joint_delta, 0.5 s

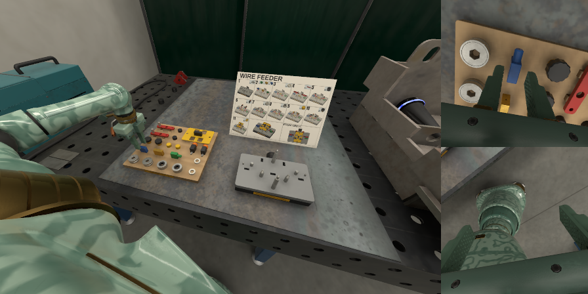R joints 135 50 -88 123 -98 126 -147, 335 -195 333, 0 0 -100, 0 -100 0, 110. L joints 131 103 -126 99 116 -106 -37, 327 591 69, -1 0 -100, 93 36 0, 28. Torso joints 306. Base. Head 35 44. Camera 146 47 495, 59 41 -70, 57 -82 0

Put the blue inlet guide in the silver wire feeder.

L434485504491468590463500 B500500500
